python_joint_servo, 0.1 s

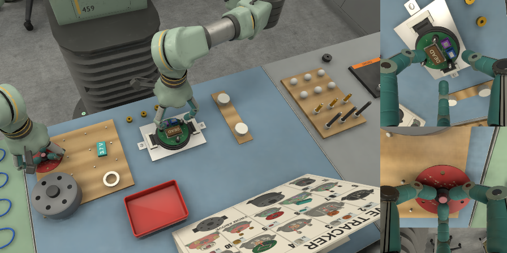R joints 105 55 -116 118 -115 88 -24, 429 -279 12, 1 0 -100, -50 -87 0, 21, tips 0 -20 132, 16 9 132, -15 8 132. L joints 97 24 -89 103 -121 113 -137, 473 74 94, 1 1 -100, -100 -2 -1, 62, tips 0 39 146, 34 -19 146, -34 -19 146. Torso joints 253. Base. Camera 845 -93 721, -44 27 -86, 40 91 8
right.servo_j([1.839, 0.953, -2.028, 2.064, -2.001, 1.529, -0.421])
right.gripper.move(0.021)
right.move_thumb(0.000, -0.020, 0.132)
right.move_index(0.016, 0.009, 0.132)
right.move_middle(-0.015, 0.008, 0.132)
left.servo_j([1.685, 0.424, -1.553, 1.792, -2.114, 1.974, -2.395])
left.gripper.move(0.062)
left.move_thumb(0.000, 0.039, 0.146)
left.move_index(0.034, -0.019, 0.146)
left.move_middle(-0.034, -0.019, 0.146)
torso.move(0.253)
base.move(0.000, 0.000, 0.000)

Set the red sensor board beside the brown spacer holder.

right.servo_j([1.835, 0.952, -2.029, 2.061, -2.002, 1.527, -0.419])
right.gripper.move(0.006)
right.move_thumb(0.000, -0.015, 0.130)
right.move_index(0.009, 0.005, 0.128)
right.move_middle(-0.009, 0.005, 0.128)
left.servo_j([1.664, 0.418, -1.556, 1.789, -2.121, 1.952, -2.393])
left.move_index(0.034, -0.020, 0.146)
left.move_middle(-0.034, -0.020, 0.146)
